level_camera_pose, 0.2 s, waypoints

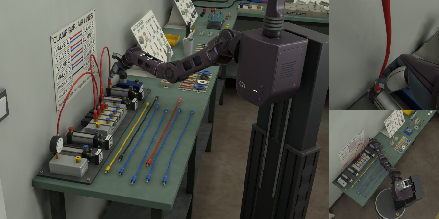R -231 823 1976, -50 86 -9, -20 -1 98, 0, tips 20 32 104, 15 44 104, 5 38 53, -9 36 47, -18 35 43. Base. Camera 924, 1 45 89, 100 -3 0
R442706744450586491480499598000t500500500i500500500m500500500r500500500l500500500 B500500500

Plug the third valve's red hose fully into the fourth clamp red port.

R442705744451586490480499598001t496520491i501484493r500499501
